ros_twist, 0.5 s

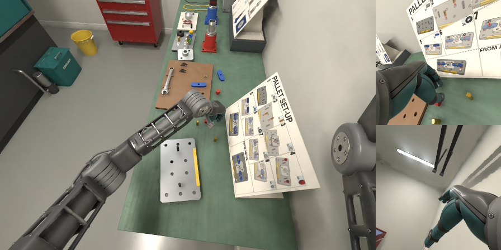R 604 -151 1692, 90 23 -37, 38 -1 92, 96, tips 15 -12 123, 21 106 124, 4 106 125, -13 107 122. L 613 -70 979, 1 0 -100, -68 73 0, 19, tips 15 -30 124, 24 -64 126, 6 -64 125, -10 -40 66. Base. Head 6 60. Camera 226 7 1597, 49 5 -87, 11 -99 0

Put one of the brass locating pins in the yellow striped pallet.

right_twist: {linear: {x: 0.000, y: 0.000, z: 0.000}, angular: {x: 0.00, y: 0.00, z: 0.00}}
right_gripper: {position: 0.096}
right_thumb: {thumb_x: 0.000, thumb_y: 0.000, thumb_z: 0.000}
right_index: {index_x: 0.000, index_y: 0.000, index_z: 0.000}
right_middle: {middle_x: 0.000, middle_y: 0.000, middle_z: 0.000}
right_ring: {ring_x: 0.000, ring_y: 0.000, ring_z: 0.000}
left_twist: {linear: {x: 0.039, y: 0.135, z: 0.042}, angular: {x: 0.00, y: 0.00, z: -0.39}}
left_gripper: {position: 0.019}
left_thumb: {thumb_x: 0.000, thumb_y: 0.000, thumb_z: 0.000}
left_index: {index_x: 0.000, index_y: 0.000, index_z: 0.000}
left_middle: {middle_x: 0.000, middle_y: 0.000, middle_z: 0.000}
left_ring: {ring_x: 0.000, ring_y: 0.000, ring_z: 0.000}
cmd_vel: {linear: {x: 0.000, y: 0.000}, angular: {z: 0.000}}
head: {pan: 0.00, tilt: 0.00}
